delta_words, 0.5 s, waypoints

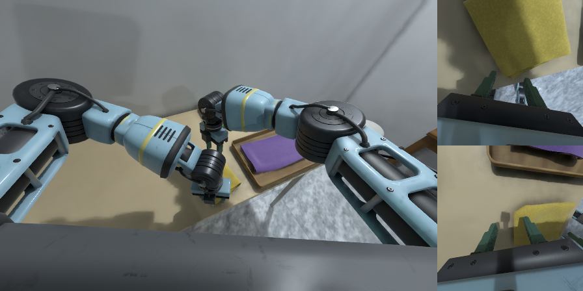R -19 490 364, 0 99 -14, 67 -10 -74, 55. L -20 513 173, 2 100 0, 99 -2 -11, 58. Base. Head 3 52. Camera 561, 0 78 62, 100 0 0

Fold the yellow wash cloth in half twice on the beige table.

R right 0 L right 12 away 9 tipaway 1 ccw 23 tipright 2 B500500500
